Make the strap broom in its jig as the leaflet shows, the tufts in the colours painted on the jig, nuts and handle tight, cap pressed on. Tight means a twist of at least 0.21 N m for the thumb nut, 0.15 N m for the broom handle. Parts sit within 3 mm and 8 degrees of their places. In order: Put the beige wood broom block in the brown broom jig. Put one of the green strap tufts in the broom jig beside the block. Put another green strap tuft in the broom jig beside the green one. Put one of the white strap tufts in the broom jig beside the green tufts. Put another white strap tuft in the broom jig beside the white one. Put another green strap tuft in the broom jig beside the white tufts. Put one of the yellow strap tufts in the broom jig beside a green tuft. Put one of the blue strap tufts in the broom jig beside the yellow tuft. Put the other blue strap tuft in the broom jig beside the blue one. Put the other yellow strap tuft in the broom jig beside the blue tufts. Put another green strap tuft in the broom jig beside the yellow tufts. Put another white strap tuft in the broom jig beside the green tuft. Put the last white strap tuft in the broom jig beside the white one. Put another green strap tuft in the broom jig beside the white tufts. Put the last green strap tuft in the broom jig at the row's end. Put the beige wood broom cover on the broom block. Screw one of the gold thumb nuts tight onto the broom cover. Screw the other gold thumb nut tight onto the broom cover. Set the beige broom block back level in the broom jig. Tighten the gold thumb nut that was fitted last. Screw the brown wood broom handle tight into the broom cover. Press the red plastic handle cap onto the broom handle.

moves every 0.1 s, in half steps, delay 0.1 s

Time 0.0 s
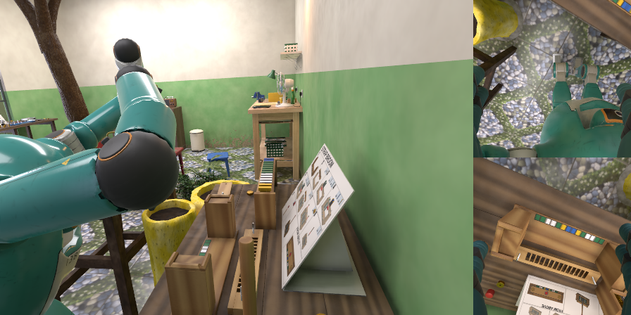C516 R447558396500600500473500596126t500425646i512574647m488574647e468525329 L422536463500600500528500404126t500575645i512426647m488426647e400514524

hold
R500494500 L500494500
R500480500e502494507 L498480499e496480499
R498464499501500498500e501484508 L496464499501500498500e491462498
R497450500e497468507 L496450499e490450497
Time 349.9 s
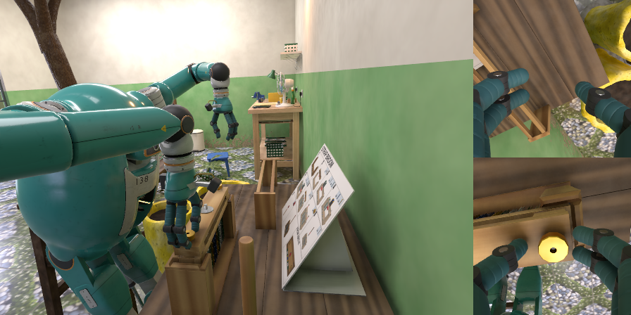C516 R469578380500600500476500403045t500466646i512528647m488528647e421515322 L484553515500600499426500567046t500532645i512469646m488469646e451493582

R496500499499412502500t500501500
R498500499500402500500
R500500497500402500500t500502499e497496500
R500500497500402500500t500504499
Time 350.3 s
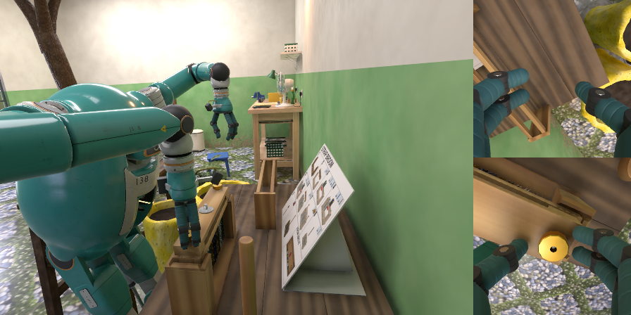C516 R468578380500600501547501412044t500467646i512528647m488528647e420516322 L484553515500600499426500567046t500532645i512469646m488469646e451493582

R500498500500402500500t500507498i500496499m500495499
R500500500500404500500t500512497i500491498m500491498
R500498500500402500500t500501500i500501500m500501500
R500500500500402500500i500503501m500503501
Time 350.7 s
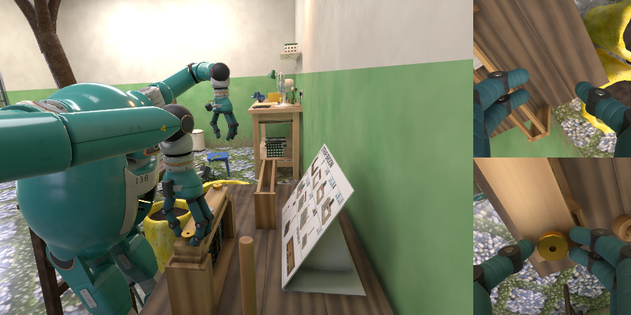C516 R468577380500600500594500465029t500476644i512523645m488523646e420516322 L484553515500600499426500567046t500532645i512469646m488469646e451493582

R500500500500404500500m500505501
R501500498500404500500t500497501e500494500
R500500500500402500500
R500500500500402500500
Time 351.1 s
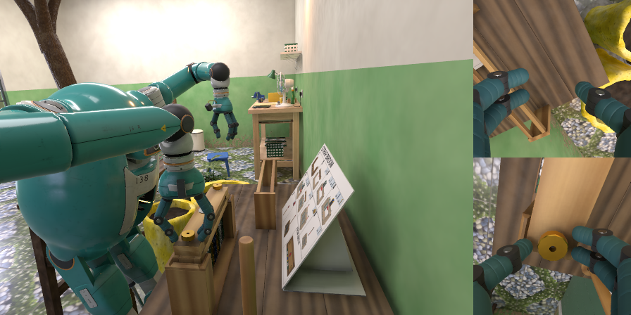C516 R469577379500600500596500526039t500471645i512528647m488527647e420516322 L484553515500600499426500567046t500532645i512469646m488469646e451493582

R500500500500402500500
R500500500500404500500
R500500500500404500500
R500502500500402500500
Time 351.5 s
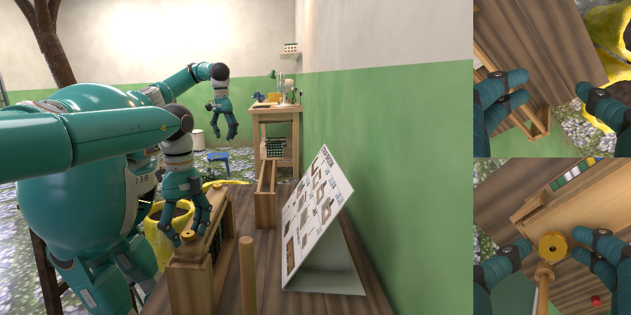C516 R469577379500600500548500588039t500471645i512528647m488528647e420516322 L484553515500600499426501567046t500532645i512469646m488469646e451493582

R502502501500402500500
R500500503500404500500e502496501
R499498502500404500500
R500498500500402500500
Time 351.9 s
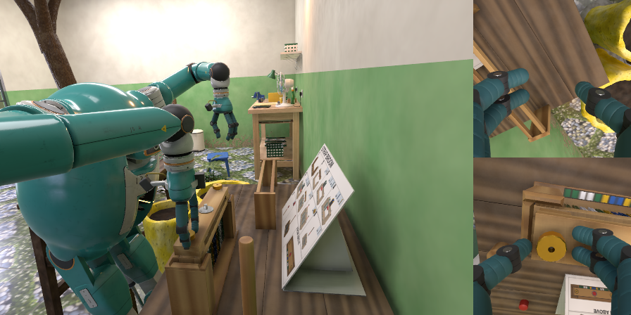C516 R469577380500600500487500599039t500471645i512528647m488528647e421517323 L484553515500600499426501567046t500532645i512469646m488469646e451493582

R500502500500402500500
R500500500500402500500
R498500499500402500500
R500500500500402500500
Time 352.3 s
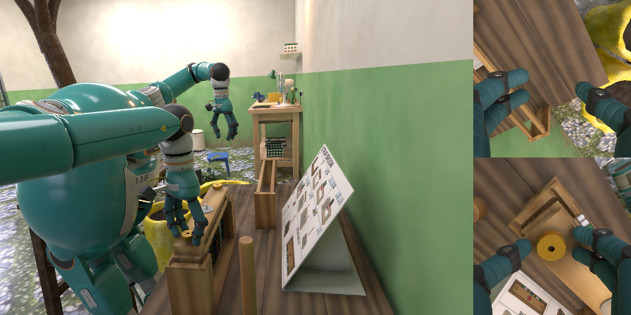C516 R468577380500600500419500559039t500471645i512528647m488528647e420517322 L484553515500600499426500567046t500532645i512469646m488469646e451492582

R500500500500402500500
R500500500500404500500e501496498
R500500500500404500500
R499500502500402500500
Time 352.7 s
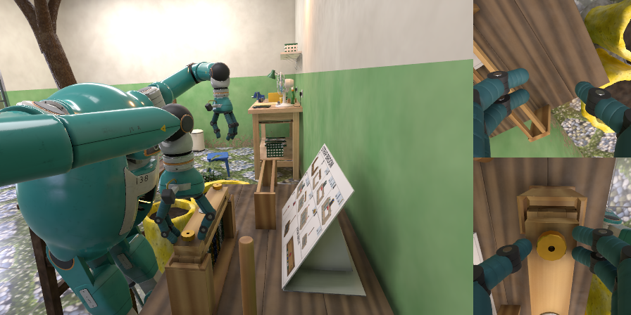C516 R468578380500600500400500500039t500471645i512528647m488528647e420517322 L484553515500600499426500567046t500532645i512469646m488469646e451493582

R500498500500406500500
R500502500500424500500
R500500500500444500500
R500500500500468500500
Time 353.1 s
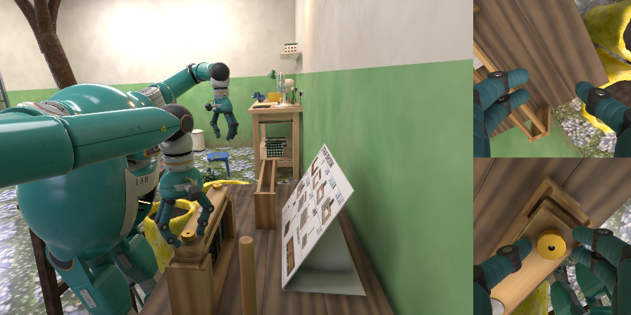C516 R468577380500600500421500438040t500471645i512528647m488528647e421517322 L484553515500600499426501567046t500532645i512469646m488469646e451493582

hold
hold
Rt500504500i500496500m500496500
Rt500505500i500495500m500495500
Rt500505500i500495500m500495500
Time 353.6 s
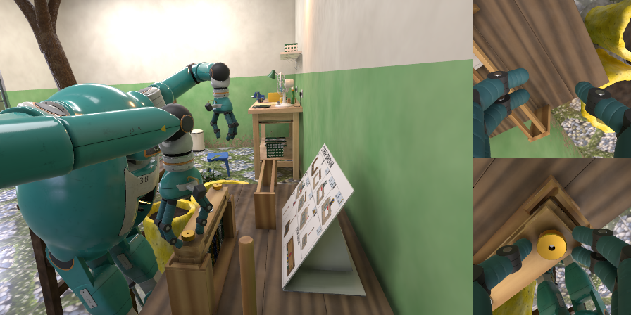C516 R468577380500600500424500435039t500471645i512527647m488527647e421518322 L484553515500600499426500567046t500532645i512469646m488469646e451493582

Rt500505500i500495500m500495500
Rt500505500i500495500m500495500
Rt500505500i500495500m500495500
Rt500499500i500495500m500495500
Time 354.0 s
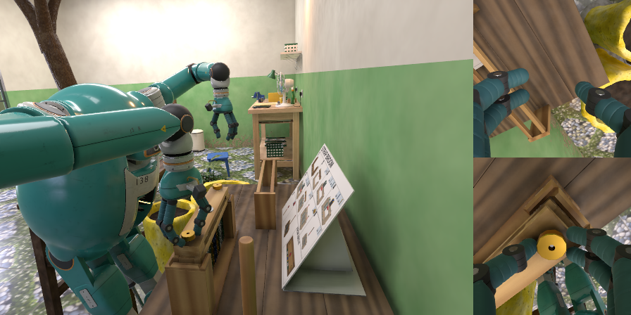C516 R468577380500600500424500435025t500478646i512520647m488520647e421518322 L484553515500600499426500567046t500532645i512469646m488469646e451493582

Rt500499500i500495500m500495500
Ri500499500m500495500
Rt500504499i500497499m500498499
Rt500512496i500492497m500494497
Rt500519493i500487495m500489495
Rt500515495i500489496m500491497
R500500500500502500500m500491497
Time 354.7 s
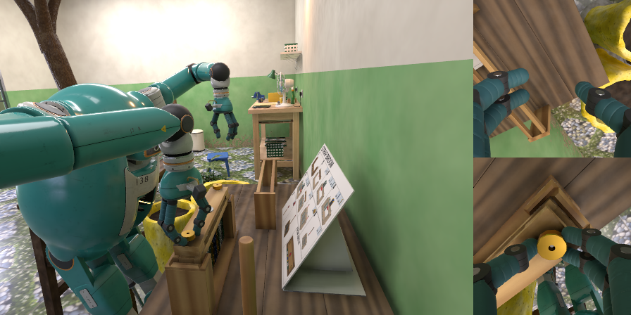C516 R468577380500600500424500435020t500479645i512517646m488516646e421518322 L484553515500600499426500567046t500532645i512469646m488469646e451493582

R500498500500514500500
R500498500500528500500
R500500500500544500500
R500500500500556500500e497492500
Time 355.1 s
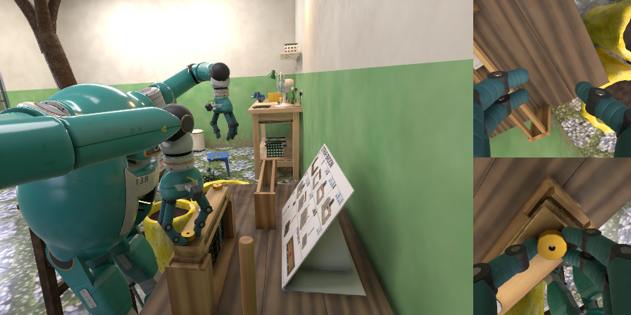C516 R468577380500600500413500451020t500479645i512517647m488516646e421518322 L484553515500600499426500567046t500532645i512469646m488469646e451493582

R500500500500564500500
R500500500500566500500
R500500500500564500500
R498500499500564500500
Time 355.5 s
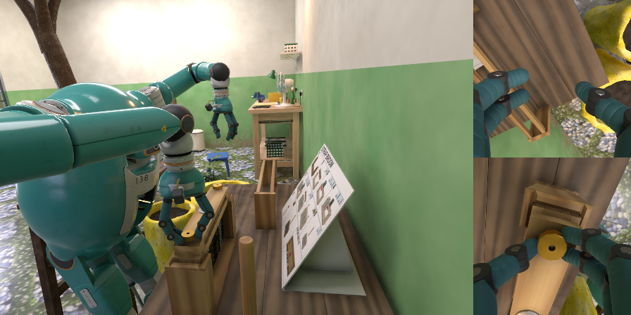C516 R469577380500600500400500490020t500479645i512517646m488516646e421517323 L484553515500600499426500567046t500532645i512469646m488469646e451492582

R498500499500564500500
R497498500500564500500
R498500499500566500500t500515494i500488496m500489496
R500500500500566500500t500514495i500489496m500490496
